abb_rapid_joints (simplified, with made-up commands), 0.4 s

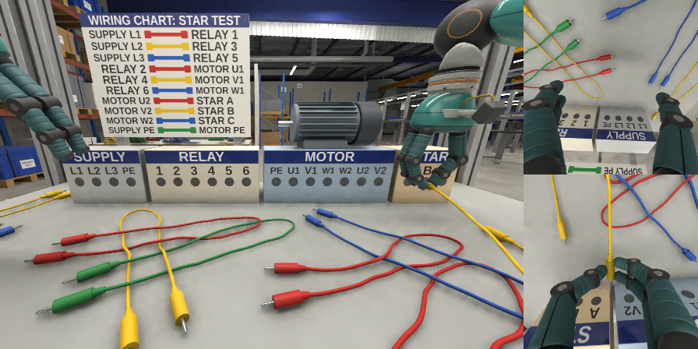R joints 81 69 -54 91 87 -94 -48, 533 -305 86, 4 0 -100, 4 100 0, 7, tips 0 -13 145, 12 12 146, -12 11 147. L joints 77 91 -44 123 95 -90 -36, 428 309 159, 20 0 -98, -1 100 -1, 126, tips 0 75 145, 12 -74 147, -12 -74 147. Torso joints 452. Base. Head 0 15. Camera 199 0 184, 97 0 -26, 0 -100 0
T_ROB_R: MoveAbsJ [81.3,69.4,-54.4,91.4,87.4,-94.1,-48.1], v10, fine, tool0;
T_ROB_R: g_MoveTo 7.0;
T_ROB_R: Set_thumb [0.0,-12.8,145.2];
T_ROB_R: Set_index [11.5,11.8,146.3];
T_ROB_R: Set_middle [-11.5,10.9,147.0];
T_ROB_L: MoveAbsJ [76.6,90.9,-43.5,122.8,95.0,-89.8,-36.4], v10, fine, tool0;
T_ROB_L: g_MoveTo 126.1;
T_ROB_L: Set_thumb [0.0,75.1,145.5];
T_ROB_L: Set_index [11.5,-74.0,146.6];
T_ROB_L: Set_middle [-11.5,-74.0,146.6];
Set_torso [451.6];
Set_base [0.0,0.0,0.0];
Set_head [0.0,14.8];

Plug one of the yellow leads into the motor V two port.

T_ROB_R: MoveAbsJ [83.6,61.7,-58.5,84.3,83.3,-90.8,-50.2], v150, fine, tool0;
T_ROB_R: g_MoveTo 0.0;
T_ROB_R: Set_thumb [0.0,-1.9,140.5];
T_ROB_R: Set_index [11.5,3.7,143.4];
T_ROB_R: Set_middle [-11.5,1.8,143.6];
T_ROB_L: MoveAbsJ [76.7,91.0,-43.5,122.9,95.1,-89.8,-36.3], v10, fine, tool0;
